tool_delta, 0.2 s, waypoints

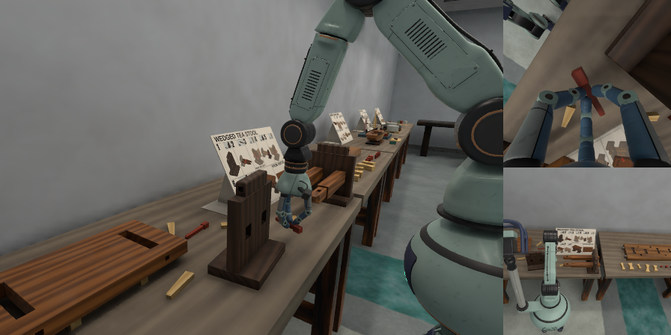R 123 342 735, -1 100 0, -95 -1 31, 7, tips 0 -10 145, 13 8 146, -9 3 143. Base. Camera 399, 1 25 97, 100 -4 0

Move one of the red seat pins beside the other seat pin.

R499500492500500500493t500504498i490492494m505505499 B500500500
